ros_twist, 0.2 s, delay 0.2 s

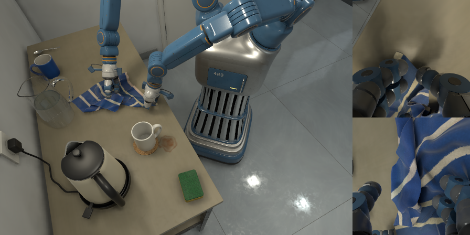R 451 -461 849, 60 14 -79, -72 -34 -61, 73, tips 0 -52 120, 16 46 121, -17 41 121. L 440 -280 825, 9 -24 -97, 100 1 9, 9, tips 0 17 116, 14 -13 116, -15 -16 118. Camera 951 52 1584, -51 -22 -83, -33 94 -4

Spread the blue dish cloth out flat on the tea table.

right_twist: {linear: {x: 0.053, y: 0.016, z: 0.159}, angular: {x: -0.33, y: 0.38, z: 0.39}}
right_gripper: {position: 0.105}
right_thumb: {thumb_x: 0.000, thumb_y: 0.000, thumb_z: 0.000}
right_index: {index_x: 0.001, index_y: -0.028, index_z: 0.015}
right_middle: {middle_x: -0.003, middle_y: -0.023, middle_z: 0.015}
left_twist: {linear: {x: 0.000, y: 0.000, z: 0.000}, angular: {x: 0.00, y: 0.00, z: 0.00}}
left_gripper: {position: 0.025}
left_thumb: {thumb_x: 0.000, thumb_y: 0.000, thumb_z: 0.000}
left_index: {index_x: 0.004, index_y: -0.006, index_z: 0.001}
left_middle: {middle_x: 0.000, middle_y: 0.000, middle_z: 0.000}
